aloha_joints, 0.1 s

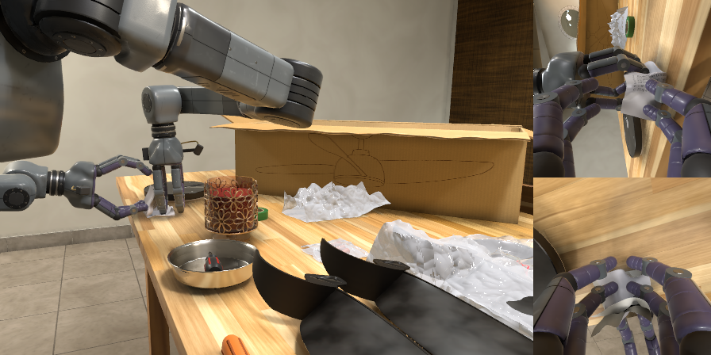R joints 68 32 -80 96 -112 91 32, 539 -14 20, 4 -5 -100, -86 -51 -1, 13, tips 22 -16 176, 22 16 176, -22 15 176, -22 -16 176. L joints -33 41 -25 134 5 -3 11, 492 41 70, 72 -68 -15, -11 10 -99, 69, tips 22 43 176, 22 -44 176, -22 -44 176, -22 44 176. Torso joints 542. Camera -379 -660 296, 91 38 -18, 39 -92 0
[-0.575, 0.720, -0.441, 2.335, 0.084, -0.060, 0.187, 0.45, 0.022, 0.043, 0.176, 0.022, -0.044, 0.176, -0.022, -0.044, 0.176, -0.022, 0.044, 0.176, 1.193, 0.556, -1.404, 1.674, -1.954, 1.593, 0.556, 0.09, 0.022, -0.016, 0.176, 0.022, 0.016, 0.176, -0.022, 0.015, 0.176, -0.022, -0.016, 0.176, 0.542]

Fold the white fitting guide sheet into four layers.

[-0.573, 0.717, -0.443, 2.334, 0.083, -0.061, 0.186, 0.47, 0.022, 0.045, 0.176, 0.022, -0.045, 0.176, -0.022, -0.045, 0.176, -0.022, 0.045, 0.176, 1.192, 0.555, -1.408, 1.672, -1.956, 1.595, 0.556, 0.09, 0.022, -0.016, 0.176, 0.022, 0.016, 0.176, -0.022, 0.017, 0.177, -0.022, -0.015, 0.176, 0.541]
